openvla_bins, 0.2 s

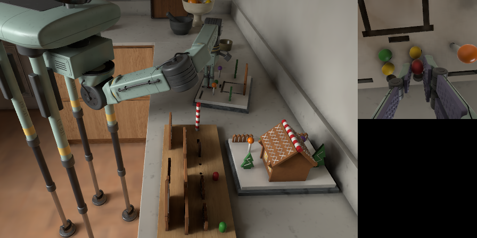R 139 -171 1292, 1 81 58, -35 55 -76, 18. Base. Camera 682, 0 -81 -59

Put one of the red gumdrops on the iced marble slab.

128 130 129 128 128 128 33 128 128 128
